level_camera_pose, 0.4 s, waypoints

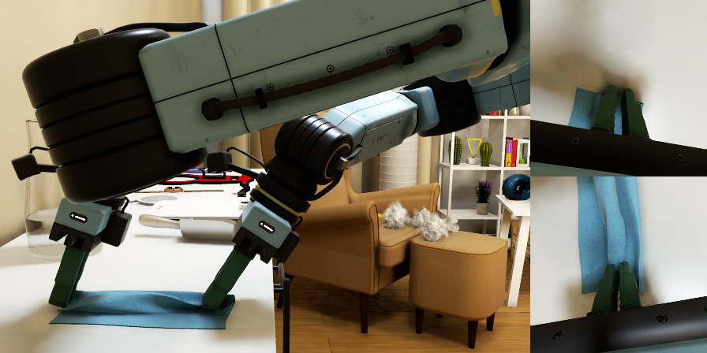R -58 230 634, -55 83 -9, -3 8 100, 5. L -237 231 642, -34 94 -5, -4 4 100, 9. Camera 1069, 0 14 99, 100 0 0
R486558408445583491497508600005 L441558411466594495496504600009

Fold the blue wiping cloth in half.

R486559406446584495496503600030 L441559408466594499496499600030
